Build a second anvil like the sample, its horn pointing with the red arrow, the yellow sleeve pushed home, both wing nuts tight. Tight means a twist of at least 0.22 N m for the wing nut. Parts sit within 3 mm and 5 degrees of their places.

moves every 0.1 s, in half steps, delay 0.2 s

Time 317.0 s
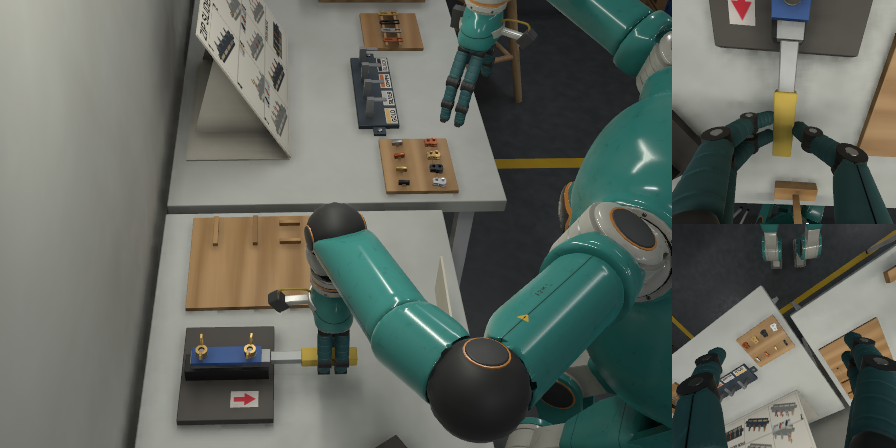C544 R557680517500600500453500412126t500425646i512574647m488574647e585651579 L503727425500600500494500600016t500516645i512483646m488483646e535654359

L492500499
L492500499
L492500499
L494500500
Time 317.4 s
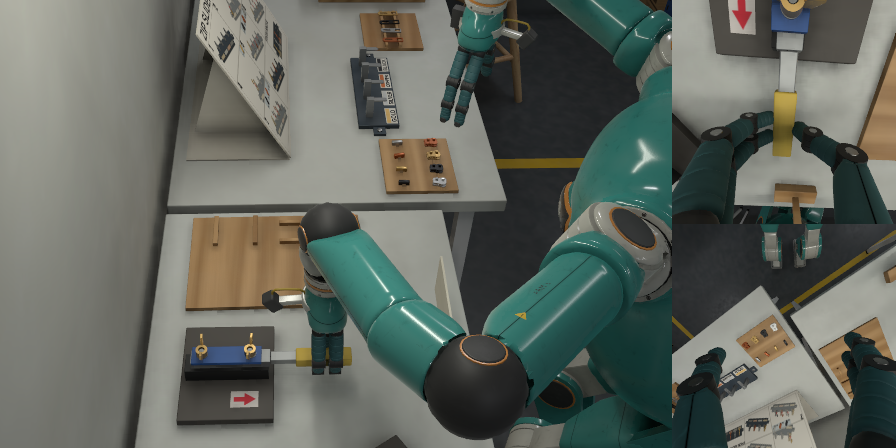C544 R557680517500600500453500412126t500425646i512574647m488574647e585651579 L501727425500600500495500600016t500516645i512483646m488483646e535653360

L494498500
L492498499
L490500499
L487500500
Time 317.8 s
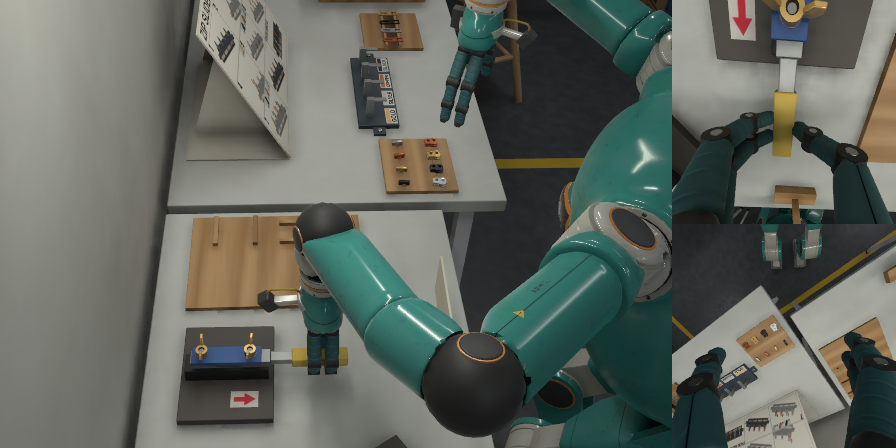C544 R557680517500600500453500412126t500425646i512574647m488574647e585651579 L500727425500600500495500600016t500516645i512483646m488483646e534653360

L485500499
L483498500
L481498500
L479500499
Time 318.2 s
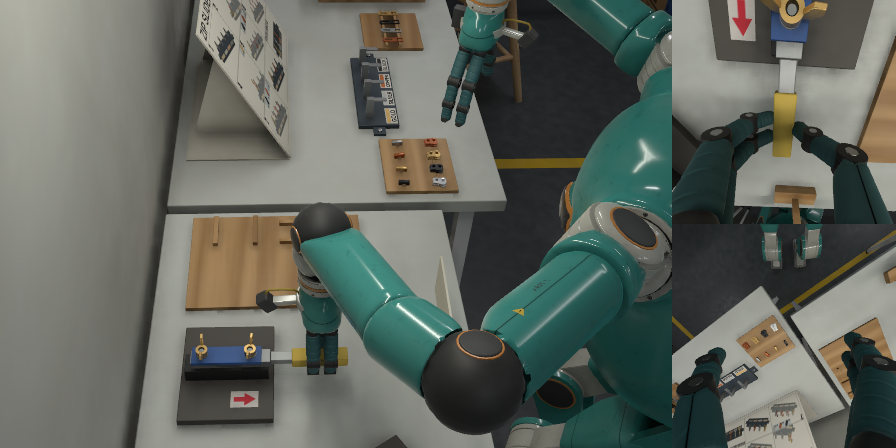C544 R557679517500600500453500412126t500425646i512574647m488574647e585651579 L500727425501600500495500600016t500516645i512483646m488483646e534653361

hold
hold
hold
L487498500
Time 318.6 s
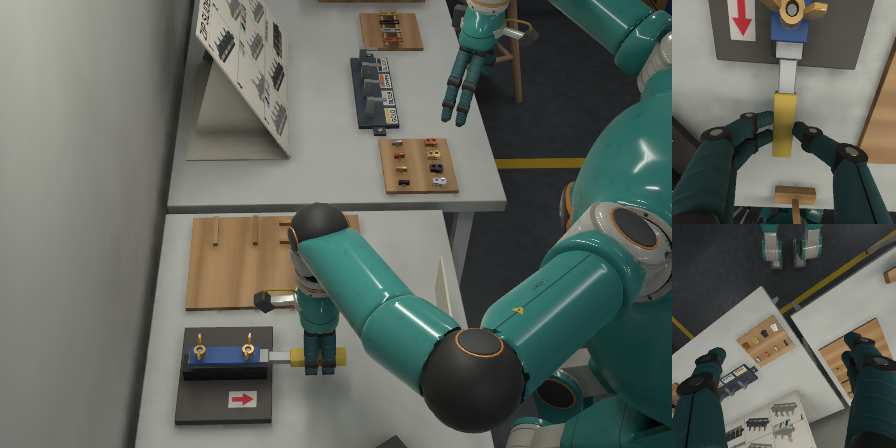C544 R557679517500600500453500412126t500425646i512574647m488574647e585651579 L499727425501600500495500600016t500516645i512483646m488483646e533653361

L489498501
L492500499
L494498500
L496498501
hold
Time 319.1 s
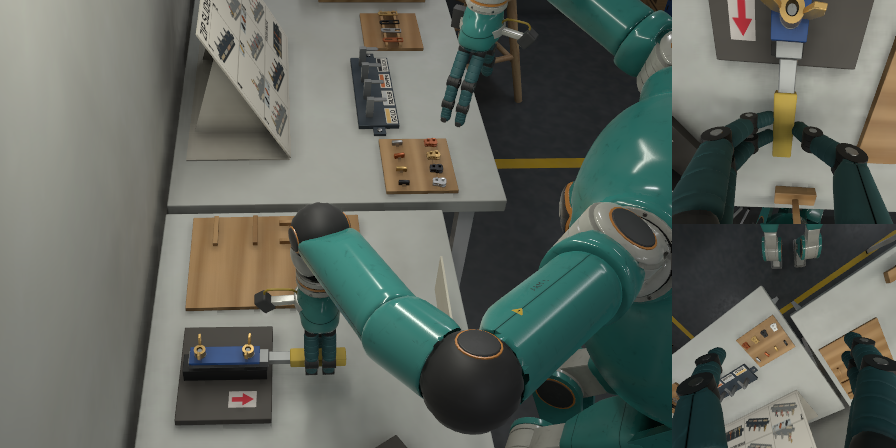C544 R557680517500600500453500412126t500425646i512574647m488574647e585651579 L499727425501600500495500600016t500516645i512483646m488483646e534653361

hold
L494500500t500483493i500514495m500514495
Lt500494498i500505499m500505499
Lt500501500i500499500m500499500
Lt500502500i500498500m500498500
Lt500503500i500497500m500497500
Lt500504500i500496500m500496500
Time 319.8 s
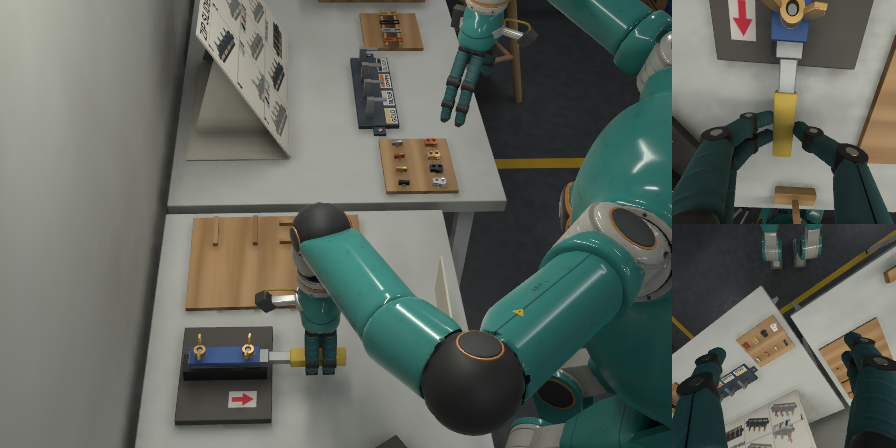C544 R557680517500600500453500412126t500425646i512574647m488574647e585651579 L499727425500600500495500600020t500518645i512482647m488481647e534653361

Lt500509500i500492500m500492500
Lt500508500
hold
hold
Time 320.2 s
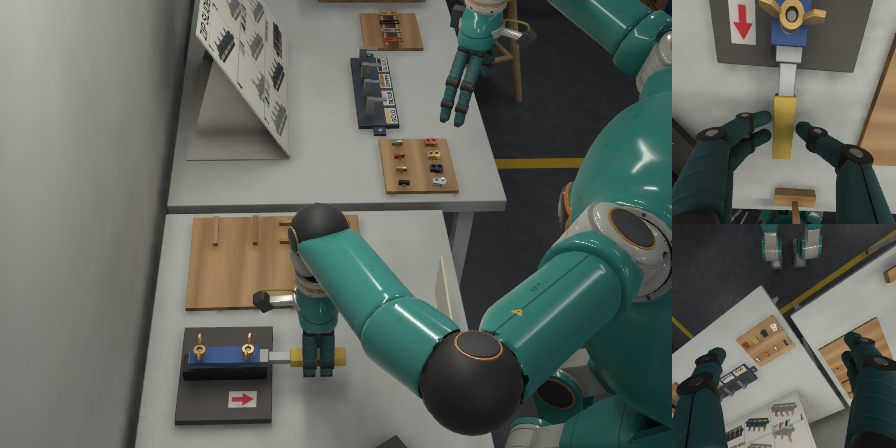C544 R557680517500600500453500412126t500425646i512574647m488574647e585651579 L498727425500600500495500600029t500523645i512477647m488477647e534653361

Lt500501500i500499500
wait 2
L500484500t500505500i500495500m500495500
L502464501t500504500i500496500m500496500
L504444501t500510500i500490500m500490500
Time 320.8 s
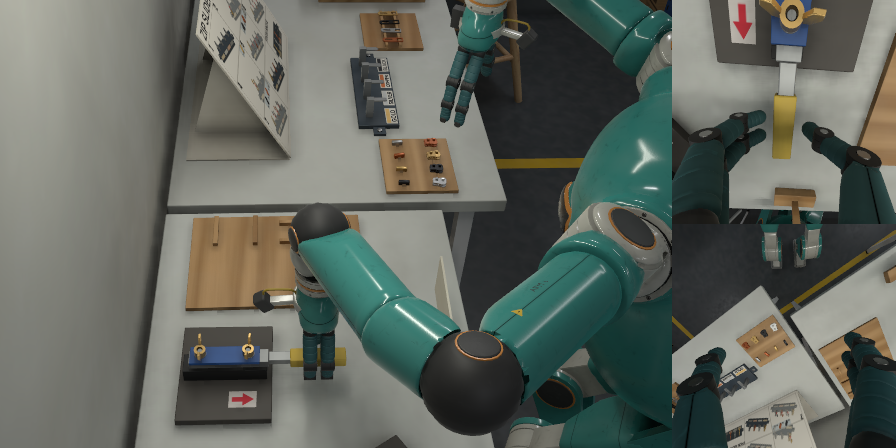C544 R557680517500600500453500412126t500425646i512574647m488574647e585651579 L499727425500600500495500600039t500529645i512472647m488472647e534653361

L503432503t500503500i500496500m500497500
L502426505t500510500i500490500m500490500
L503424510t500504500i500496500m500496500
L506424515t500510500i500490500m500490500
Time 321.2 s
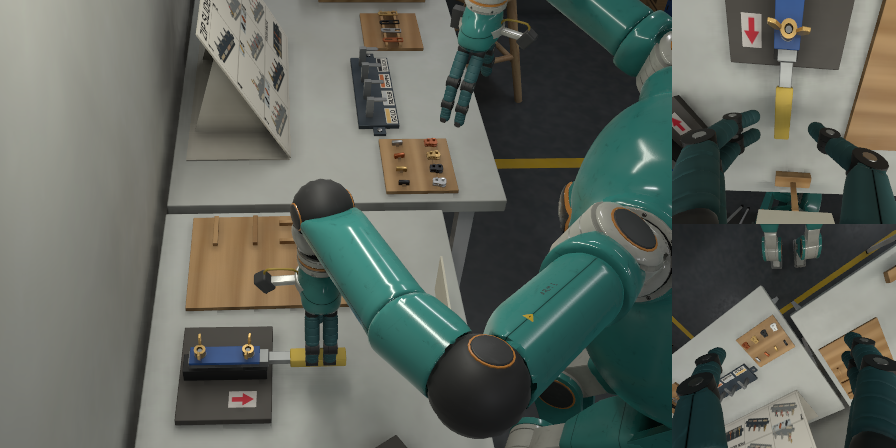C544 R557680517500600500453500412126t500425646i512574647m488574647e585651579 L499714425500600500495500600054t500536645i512465647m488465647e535652360

L507426517t500503500i500496500m500496500
L507434517t500509500i500491500m500491500
L507446515t500504500i500496500m500496500
L507462511t500506500i500494500m500494500
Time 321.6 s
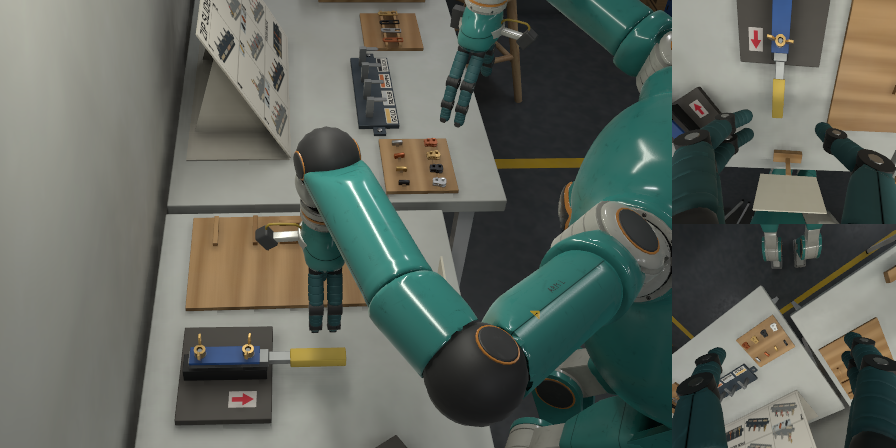C544 R557680517500600500453500412126t500425646i512574647m488574647e585651579 L500697429500600500495500600070t500544645i512457647m488457647e533649363

L504474508
hold
L502498501
hold
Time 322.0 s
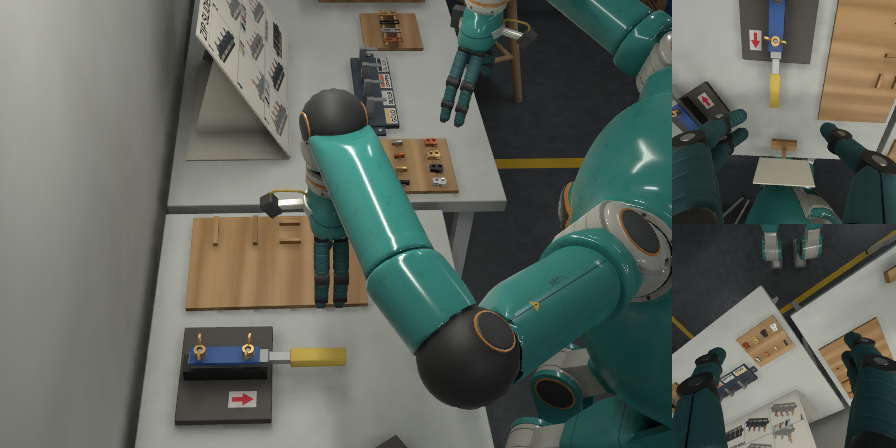C544 R557680517500600500453500412126t500425646i512574647m488574647e585651579 L502690431500600500495500600082t500550646i512451647m488451647e532647364

L500500500
hold
hold
hold
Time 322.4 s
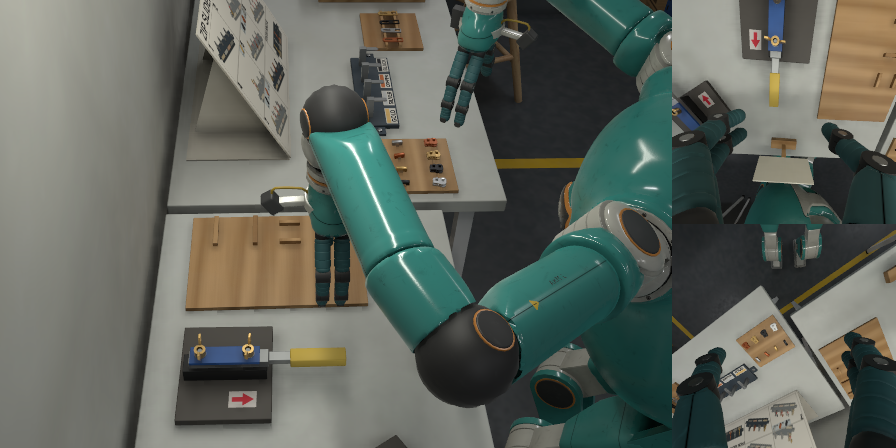C544 R557680517500600500453500412126t500425646i512574647m488574647e585651579 L502689431500600500495500600084t500551646i512450647m488450647e532647364

hold
hold
hold
hold
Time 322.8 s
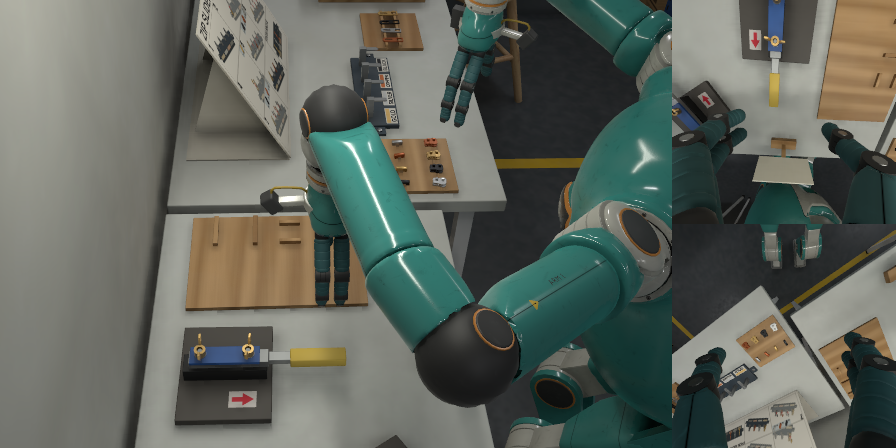C544 R557680517500600500453500412126t500425646i512574647m488574647e585651579 L502689431500600500495500600084t500551646i512450647m488450647e532647364

hold
hold
hold
hold
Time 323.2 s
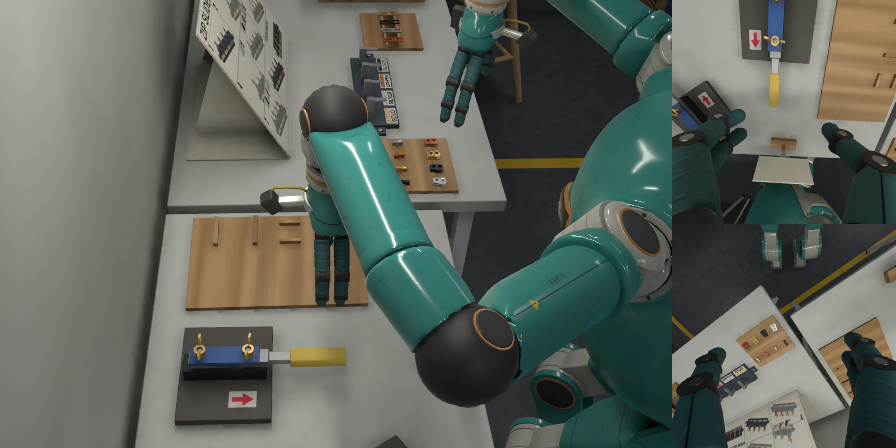C544 R557680517500600500453500412126t500425646i512574647m488574647e585651579 L502689431500600500495500600084t500551646i512450647m488450647e532647364

done
